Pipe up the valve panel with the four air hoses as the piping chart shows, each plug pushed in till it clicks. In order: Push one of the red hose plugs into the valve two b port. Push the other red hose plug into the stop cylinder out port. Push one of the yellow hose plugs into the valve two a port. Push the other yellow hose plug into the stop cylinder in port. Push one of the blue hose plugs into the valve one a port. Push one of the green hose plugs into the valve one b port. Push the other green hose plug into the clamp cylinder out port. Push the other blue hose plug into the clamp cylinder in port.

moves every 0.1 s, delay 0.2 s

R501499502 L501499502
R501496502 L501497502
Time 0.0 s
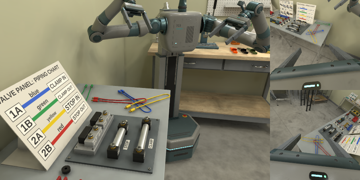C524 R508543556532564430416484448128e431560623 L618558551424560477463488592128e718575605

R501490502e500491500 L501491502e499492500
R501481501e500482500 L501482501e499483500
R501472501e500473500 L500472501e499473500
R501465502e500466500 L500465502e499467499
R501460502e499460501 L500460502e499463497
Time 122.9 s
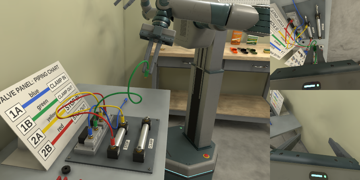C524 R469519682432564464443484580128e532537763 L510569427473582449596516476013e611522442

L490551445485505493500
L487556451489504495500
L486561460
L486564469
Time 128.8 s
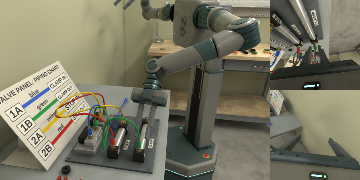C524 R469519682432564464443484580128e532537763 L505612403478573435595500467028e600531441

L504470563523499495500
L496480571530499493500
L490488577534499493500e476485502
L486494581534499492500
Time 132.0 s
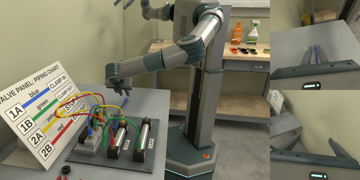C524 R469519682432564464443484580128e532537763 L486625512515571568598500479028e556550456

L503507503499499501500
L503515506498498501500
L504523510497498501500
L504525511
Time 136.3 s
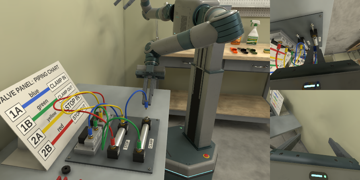C524 R469519682432564464443484580128e532537763 L512609446485571431598500479013e582527444

hold
L501501500
hold
hold
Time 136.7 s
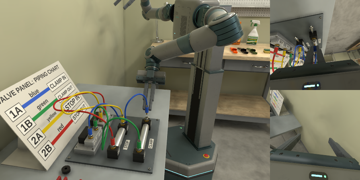C524 R469519682432564464443484580128e532537763 L512613445485570431598500479013e582529444

hold
L501502500499500501500
L501505501
L501507501
L501507501
L501506500
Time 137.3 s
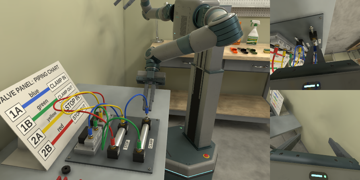C524 R469519682432564464443484580128e532537763 L512614445485570430598500479013e581529444

L501506500
L501506500
L501506500
hold
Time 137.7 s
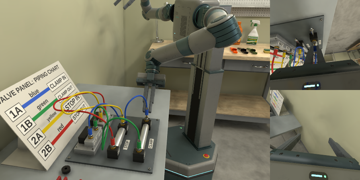C524 R469519682432564464443484580128e532537763 L512616445485570430598500479013e580530444

hold
hold
L502506500
L502510500
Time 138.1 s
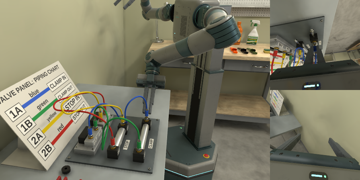C524 R469519682432564464443484580128e532537763 L512617445485569430598500479013e580531445

L502515500502500499500
L502517500
L502516500
hold
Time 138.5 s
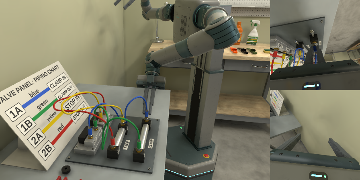C524 R469519682432564464443484580128e532537763 L512618446485569429598500479013e579532445

hold
L503510500504501499500
hold
hold
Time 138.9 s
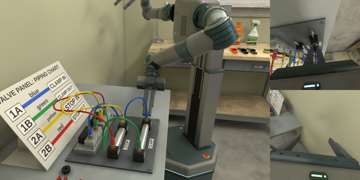C524 R470519682432564464443484580128e532537763 L512620446485568429598500479013e578533445

L503506500
L503502500
L502501500
L502501501503500499515
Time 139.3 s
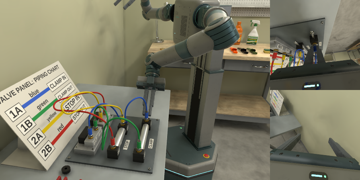C524 R469520682432564464443484580128e532537763 L512620446484569429598500479013e579532445

L502500501
hold
hold
L502498501
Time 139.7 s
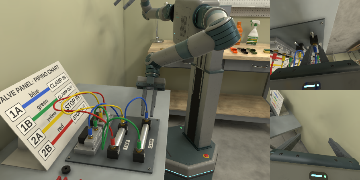C524 R469519682432564464443484580128e532537763 L512620446485571431598500479028e580532445

L502495504
L503490509
L505482517
L506474524
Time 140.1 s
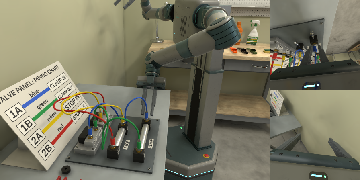C524 R469519682432564464443484580128e532537763 L512619447485571431598500479028e580532444

L507465531e489486502
L506458534
L502451530
L498446524
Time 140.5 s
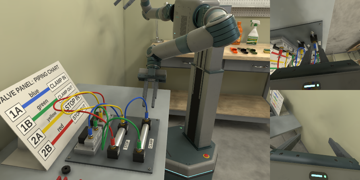C524 R469519682432564464443484580128e532537763 L514609455485571431598500479028e578528445

L493443514
L490442507500500500540
L489448501500500500540
L489456499500500500537e496477504
